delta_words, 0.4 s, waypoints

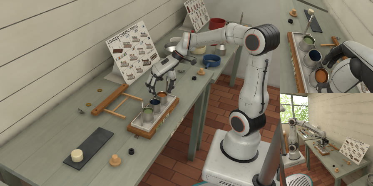R 115 821 1225, 0 100 0, -97 0 -23, 61, tips 21 25 177, 34 107 178, 9 107 178, -14 58 88, -30 56 79. Camera 1772, 0 56 83, 100 0 0

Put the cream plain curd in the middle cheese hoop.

R left 112 up 14 near 103 cw 4 close 1t500500500i500500500m500500500r500500505l500500506
